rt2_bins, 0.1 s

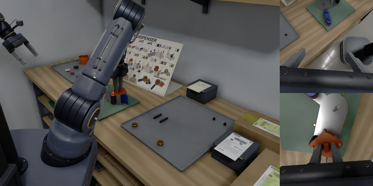R 488 -270 87, 0 0 -100, 83 -55 0, 24. L 538 172 225, -2 -57 -82, -100 4 0, 110. Base. Camera -522 -411 607, 88 3 -47, 3 -100 0

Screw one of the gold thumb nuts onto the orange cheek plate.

0 128 128 131 128 128 128 199 128 128 128 128 128 128 0 128 128 128
